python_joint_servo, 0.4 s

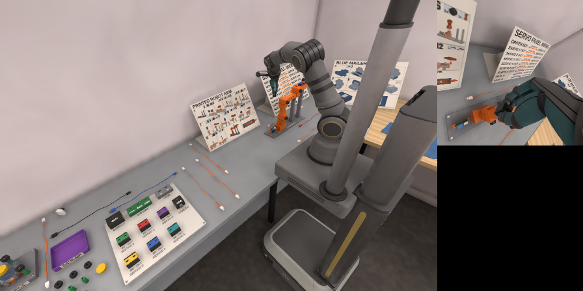R joints -19 26 -43 94 -6 50 44, 493 -179 266, -18 10 -98, 47 -87 -17, 11, tips 13 27 104, 20 49 105, 5 51 105. Torso joints 585. Base. Camera -212 698 785, 66 -42 -62, -61 -79 -11
arm.servo_j([-0.328, 0.461, -0.752, 1.637, -0.102, 0.865, 0.762])
arm.gripper.move(0.011)
arm.move_thumb(0.013, 0.027, 0.104)
arm.move_index(0.020, 0.049, 0.105)
arm.move_middle(0.005, 0.051, 0.105)
torso.move(0.585)
base.move(0.000, 0.000, 0.000)

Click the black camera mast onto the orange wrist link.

arm.servo_j([-0.124, 0.563, -0.810, 1.483, -0.051, 0.869, 0.778])
arm.gripper.move(0.000)
arm.move_thumb(0.016, 0.048, 0.097)
arm.move_index(0.018, 0.038, 0.101)
arm.move_middle(0.004, 0.043, 0.101)
